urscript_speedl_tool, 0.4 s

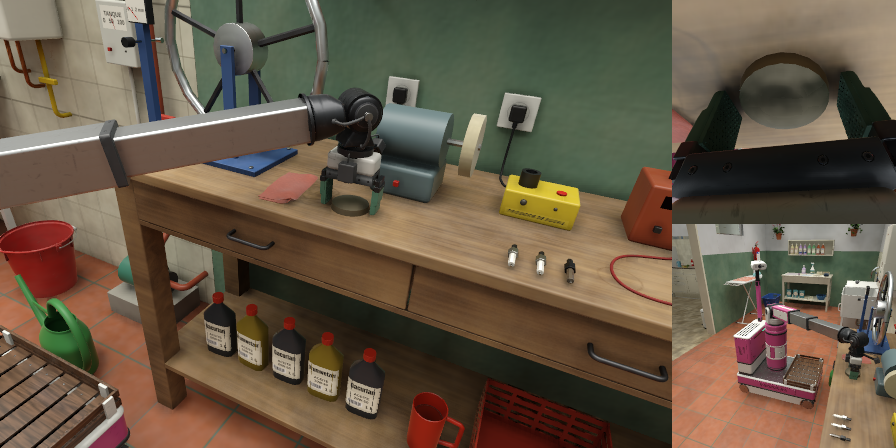R 54 363 774, 0 100 -1, 93 0 -36, 94. Camera 379, 3 48 88, 100 -7 0

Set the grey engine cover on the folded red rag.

speedl(in_tool([0.001, -0.001, 0.000, 0.00, 0.00, 0.00]), a=5)
rq_move(92)
